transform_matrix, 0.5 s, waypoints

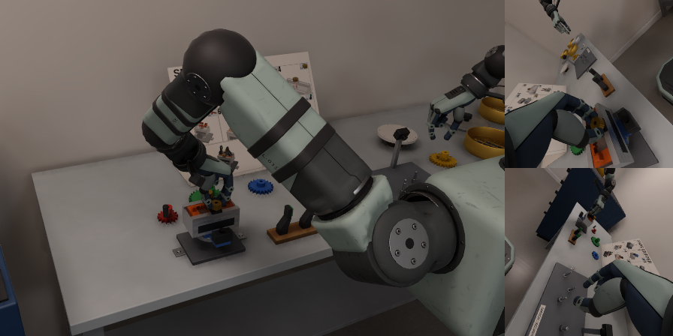R 431 -281 1018, 0 -1 -100, 42 91 -1, 10, tips 12 23 104, 12 56 105, 5 37 62, -8 34 55. L 474 262 946, 1 -2 -100, -24 97 -2, 15, tips 13 -24 105, 20 -53 106, 5 -51 105, -9 -36 47. Base. Camera -292 611 1520, 75 -42 -51, -45 -89 6
right matrix: -0.905 0.425 -0.003 0.431 0.425 0.905 -0.007 -0.281 -0.001 -0.008 -1.000 1.018; gripper: 0.010; thumb: 0.012 0.023 0.104; index: 0.012 0.056 0.105; middle: 0.005 0.037 0.062; ring: -0.008 0.034 0.055
left matrix: -0.972 -0.236 0.010 0.474 -0.236 0.972 -0.015 0.262 -0.006 -0.017 -1.000 0.946; gripper: 0.015; thumb: 0.013 -0.024 0.105; index: 0.020 -0.053 0.106; middle: 0.005 -0.051 0.105; ring: -0.009 -0.036 0.047
base: 0.000 0.000 0.000

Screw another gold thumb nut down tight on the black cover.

right matrix: -0.905 0.424 -0.003 0.430 0.424 0.905 -0.007 -0.281 0.000 -0.007 -1.000 1.018; index: 0.012 0.055 0.105; ring: -0.008 0.034 0.056
left matrix: -0.706 0.709 0.005 0.472 0.709 0.706 -0.013 0.261 -0.012 -0.005 -1.000 0.947; gripper: 0.001; thumb: 0.013 -0.034 0.102; index: 0.019 -0.046 0.104; middle: 0.005 -0.048 0.103
base: 0.000 0.000 -0.001
